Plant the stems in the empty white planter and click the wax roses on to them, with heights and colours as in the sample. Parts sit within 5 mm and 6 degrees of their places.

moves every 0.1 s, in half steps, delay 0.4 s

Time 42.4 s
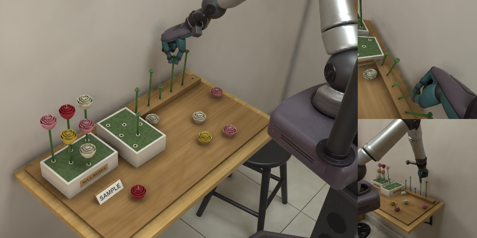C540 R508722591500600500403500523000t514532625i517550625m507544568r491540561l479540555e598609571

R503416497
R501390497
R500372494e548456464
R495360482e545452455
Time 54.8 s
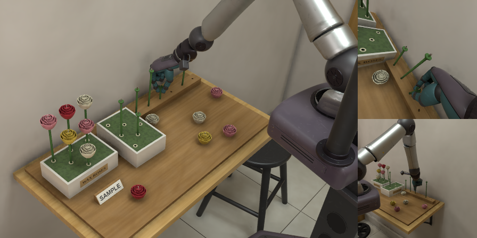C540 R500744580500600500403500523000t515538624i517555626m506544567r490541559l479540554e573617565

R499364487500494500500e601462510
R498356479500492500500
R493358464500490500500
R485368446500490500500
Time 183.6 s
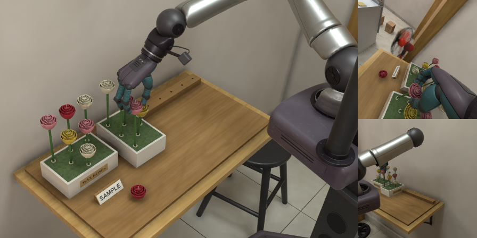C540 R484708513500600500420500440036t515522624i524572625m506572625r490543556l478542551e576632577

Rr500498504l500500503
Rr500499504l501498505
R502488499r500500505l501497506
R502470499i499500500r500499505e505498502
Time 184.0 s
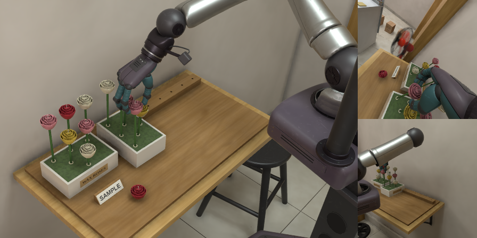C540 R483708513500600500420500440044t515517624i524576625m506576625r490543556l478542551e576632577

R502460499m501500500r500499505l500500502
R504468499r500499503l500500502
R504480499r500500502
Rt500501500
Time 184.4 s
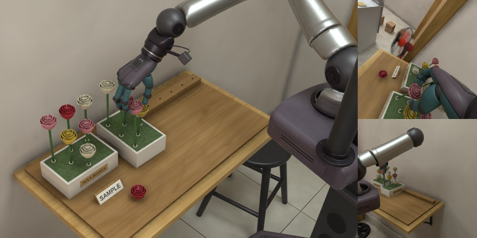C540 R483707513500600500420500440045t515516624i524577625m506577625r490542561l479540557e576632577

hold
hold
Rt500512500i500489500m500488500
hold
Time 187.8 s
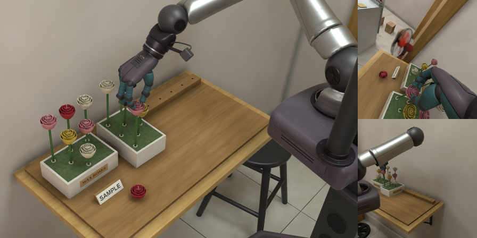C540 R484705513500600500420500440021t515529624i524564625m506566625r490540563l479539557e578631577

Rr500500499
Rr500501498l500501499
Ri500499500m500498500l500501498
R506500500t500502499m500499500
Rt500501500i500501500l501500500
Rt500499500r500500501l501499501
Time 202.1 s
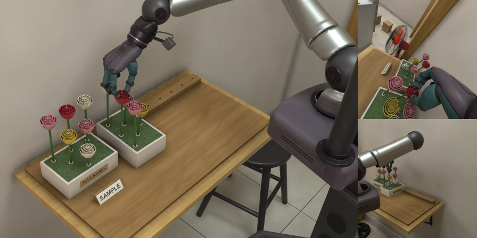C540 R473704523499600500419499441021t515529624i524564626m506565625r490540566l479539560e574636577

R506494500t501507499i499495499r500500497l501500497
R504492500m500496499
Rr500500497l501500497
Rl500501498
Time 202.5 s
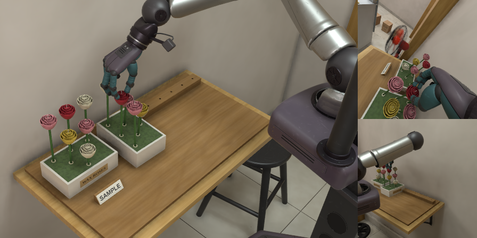C540 R473705523499600500419499441022t515528624i524564626m506566625r490540566l479539560e573636577

Rt500507498m500497499r500501498
Rt500504499i500498499m500498500r500501498l500501498
Rt500503500m500499500
Rt500501500r500501499
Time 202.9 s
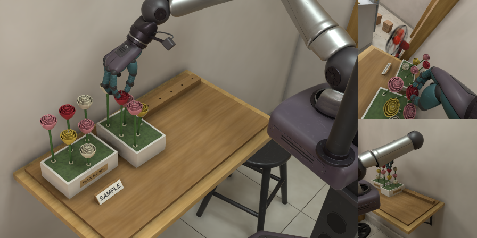C540 R473704523500600500420500441019t515530624i524562626m506564625r490540562l479539556e574636577

Rr500501500l500500501
Rt500500499i500500501m501500500r500500501
R501500504t500499500r500500502l500499502
R500500506r500499502l501499502
R500500506i500501500r500500502
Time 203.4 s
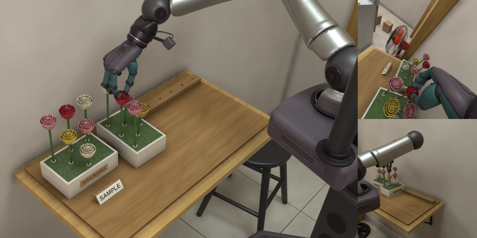C540 R473704523500600500420500441016t515531624i524561625m506564625r490541560l479540554e574636577

Rr500500502l500500502
R502500495m499501500
R504500488l500500501
hold
R503498492r500500501
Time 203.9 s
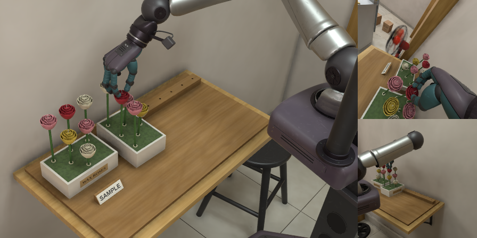C540 R473704524500600500420500441018t515529624i524561626m507564625r490541563l479539557e574636577

R503494497
R504490499
R502486499
R502482499i500501499
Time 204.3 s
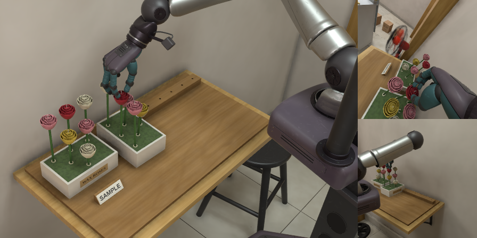C540 R473704523500600500420500441019t515530624i524562626m506565625r490541564l479539558e573636576

R502472499500502500500r500499501l500500502e504492499
R501464502500508500500i500502500e505484496
R497466508501520502500
R492474514501532502500
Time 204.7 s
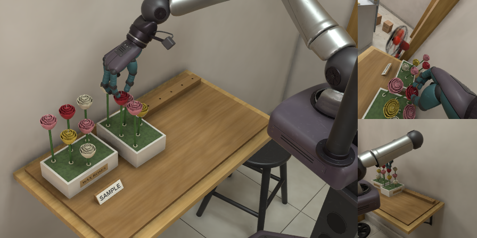C540 R473703523500600500420500441019t515530624i524563626m506565625r490541565l479539558e573635576

R488484518500542500500
R485490517500548500500
R486494518500550500500
R488494518500550500500
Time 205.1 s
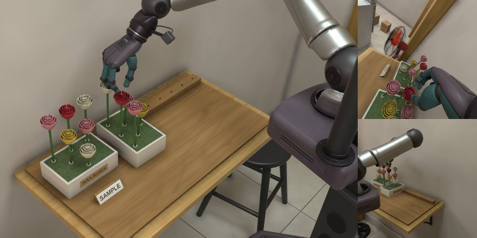C540 R473699523500600500417500444020t515530624i524564625m506565625r490540566l478539560e574632575

R488494518501550502500e492436445
R487494516501550502500e488440440
R488496518501552502500e484444437
R488496518501552502500
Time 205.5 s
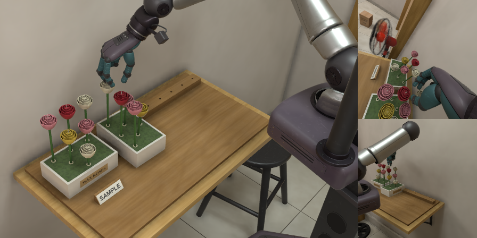C540 R470697526500600500406500465020t515530624i524564625m506565625r490540566l478539560e574622570

R488498518500552500500
R488498518500550500500
R488498518500550500500
R486500518501550502500
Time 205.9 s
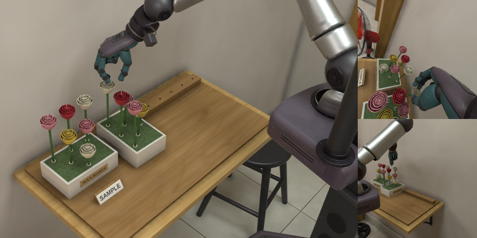C540 R468697529500600500400500492020t515530624i524564625m506565625r490540566l478539560e573612561

R486504518501550502500
R486510518503548501500e467500459
R491520514503536501500
R497530508
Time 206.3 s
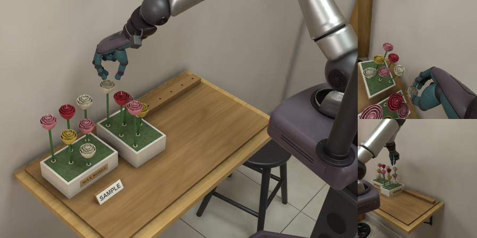C540 R465697531500600500402500520020t515530624i524564625m506565625r490540566l478539560e570606551

R500530504
R503522501
R503516501
R503514497
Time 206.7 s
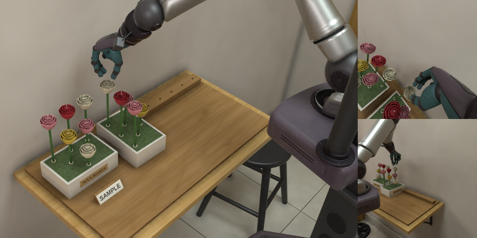C540 R463698534500600500410500544020t515530624i524564625m506565625r490540566l478539560e565605544

R503510492
R502504489
R503500490
Rm500499500
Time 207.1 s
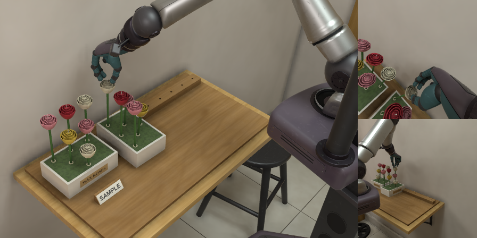C540 R462703535500600501412499548020t515530624i524564625m506565625r490540566l478539560e563606543

hold
hold
Rm501499501
Rt500500501
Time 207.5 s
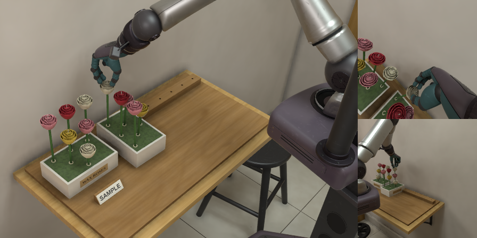C540 R462704534500600501412499547020t515530624i524564625m506565625r490540566l478539560e562607543

hold
hold
hold
hold
R503500497t501501499
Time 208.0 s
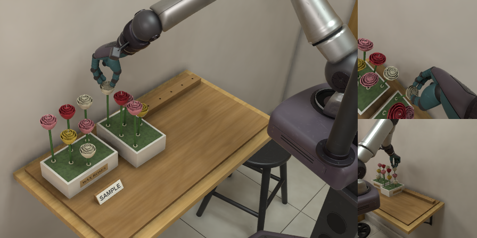C540 R462704533500600501412499548020t515529624i524564625m507564626r490540566l478539560e562607543

R502500495m499500499
hold
hold
R501494497
R502490499t500501500
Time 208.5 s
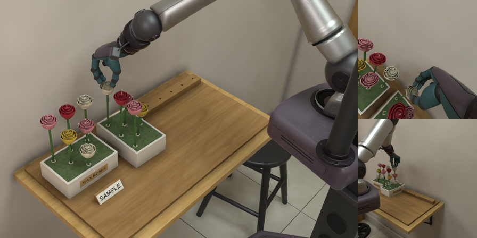C540 R462704533500600501412499548020t515529625i524564625m507564626r490540566l478539560e562607542

R502486499
R502482499
R504472499498502501500
R507466502496504500500t500499500
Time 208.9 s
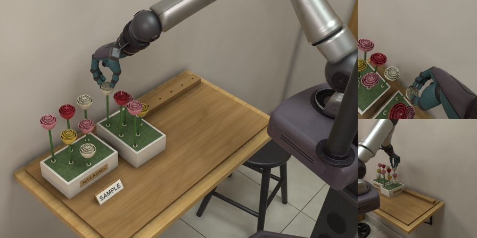C540 R462704533500600501412499548020t515529624i524564625m506565625r490540566l478539560e562607542

R521468511489510500500
R536476520481518501500
R545490528475526501500
R550500530470530501500e538492532
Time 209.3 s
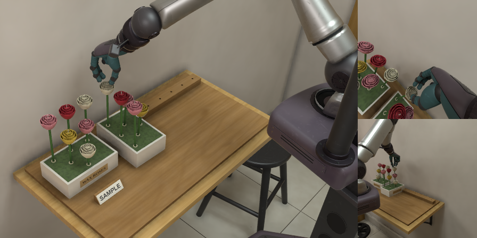C540 R462701533500600500412500548019t515530624i524564625m506564625r490540566l478539560e563606542

R548508529468532500500
R548516529466534500500
R544524526466534500500
R542532525466534500500
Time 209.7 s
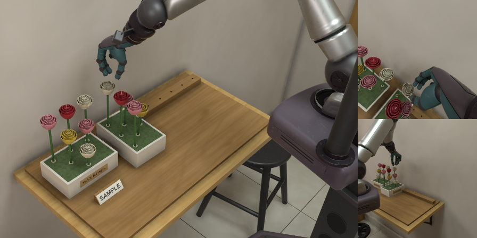C540 R467698535499600491417504556020t515529624i524564625m506564625r490540566l478539560e567603544

R533540519470530501500
R525546514474526499500
R514546503483518500500
R506544493
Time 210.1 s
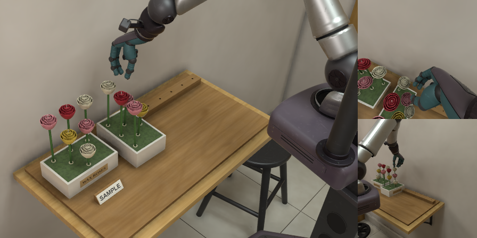C540 R474701539495596473429516569020t515529624i524564625m506564625r490540566l478539560e573602549

R502542484
R500540483
R501532485e478516500
R500522489e484514502
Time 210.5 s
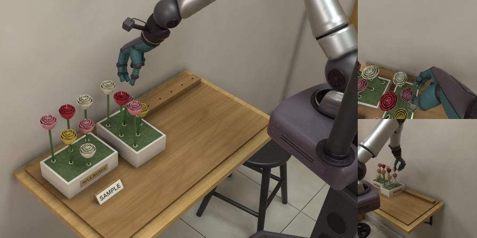C540 R477708541491592461439526575020t515529624i524564625m506564625r490540566l478539560e574604553

R502516493e488510502
R500510494e489506498
R496506495
R492504497
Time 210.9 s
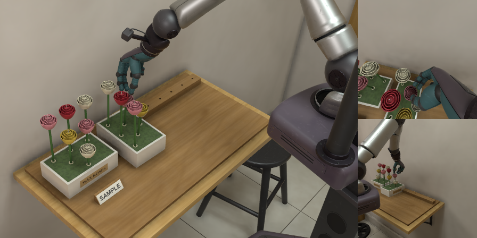C540 R476714538491591461439526575020t515529624i524564625m506564625r490540566l478539560e570606552

Rm501501501
hold
hold
hold
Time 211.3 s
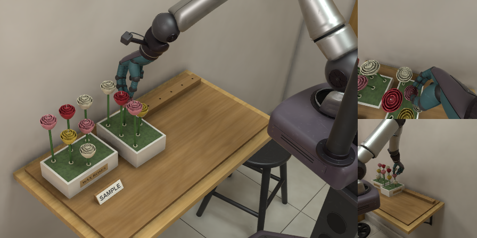C540 R476716537490591461439526575020t515529624i524564625m506564624r490540566l478539560e569607552

Rt499501500
hold
Rm499500500
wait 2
Rt500501500
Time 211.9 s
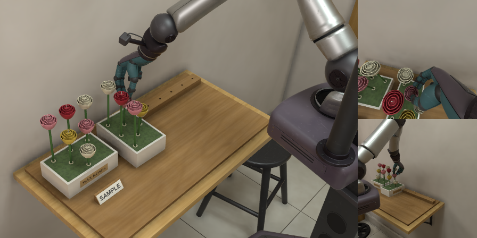C540 R475716537491591461439526575020t515529624i524564625m507565625r490540566l478539560e568608552

R503500501
R501500504
R502500506
R501500508
R502500510
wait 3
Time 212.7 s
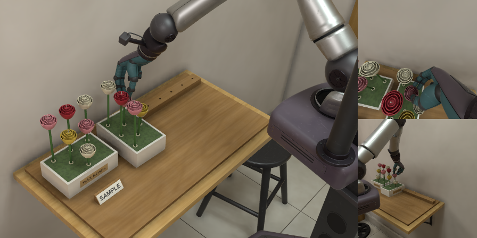C540 R475716538491591461439526575020t515530624i524564625m506565625r490540566l478539560e568608552

hold
hold
R503498501
R502494499t499500500
R502490499
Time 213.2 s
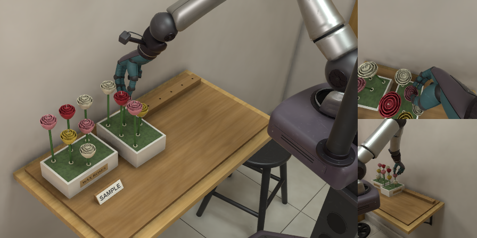C540 R475716539491591460439526575020t515529624i524564625m506565625r490540566l478539560e568609553

R503484501
R505474507
R507466508
R515464501505502502500
R524468484511504506500
R536478467521510511500
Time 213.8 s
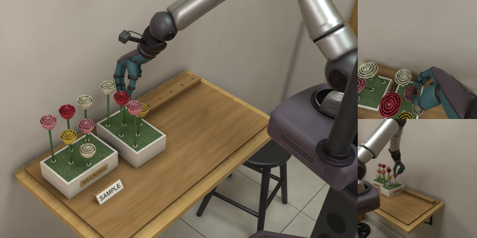C540 R475715539491591461439526575020t515529624i524564625m506565625r490540566l478539560e569608553

R547484454529512514500e501434386
R553490449534514515500
R555494449534516517500
R550502453530514516500
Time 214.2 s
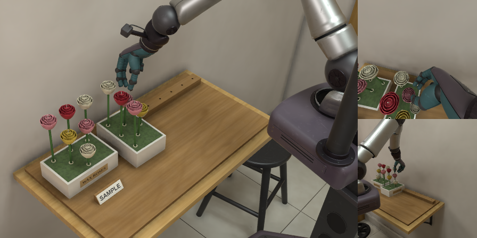C540 R476710540489592463440524576020t515529624i524564625m506565625r490540566l478539560e571604551

R540510461525512514500
R524518473
R511524485508504505500
R503522492
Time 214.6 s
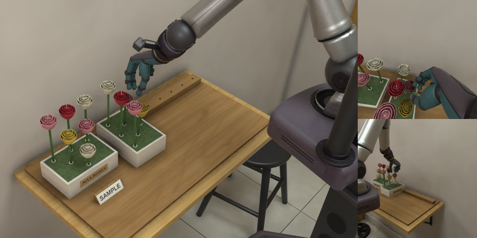C540 R483709533481596480444506583020t515529624i524564625m506565625r490540566l478539560e571595533

R501518497
R502512499
R502510499
hold
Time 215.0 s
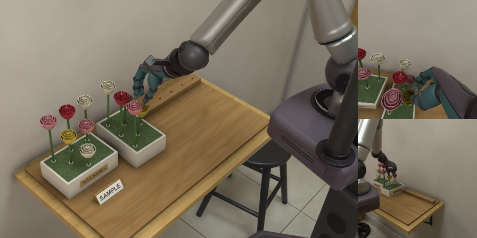C540 R488711528474596491449494586020t515529624i524564625m506565625r490540566l478539560e569594526

hold
R500502500t500499500
R496502500
R493502498t500499500
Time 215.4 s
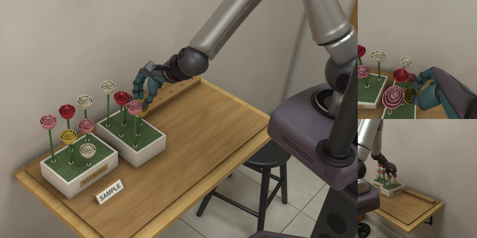C540 R487714528474596492449493586020t515529624i524564625m506565625r490540566l478539560e566595526

R491502499
hold
hold
Rt499499501
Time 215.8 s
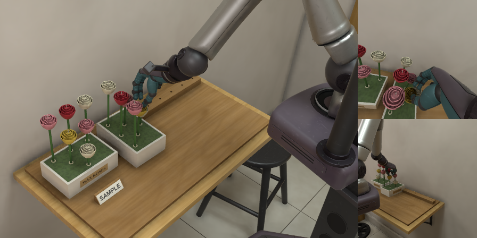C540 R487714528474596492449493586019t515530624i524564625m506565625r490540566l478539560e566596526

hold
hold
R502502499
Rt499498500
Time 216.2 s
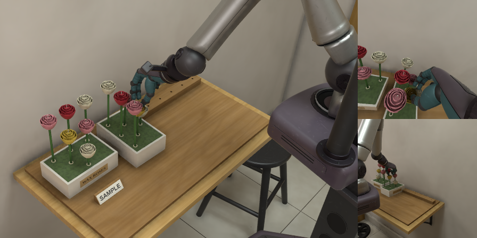C540 R486714528474596492449493586020t515530624i524564625m506565625r490540566l478539560e565596526

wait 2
R504498500
R504494500
R504490500
R504484500t499499500
R507470502
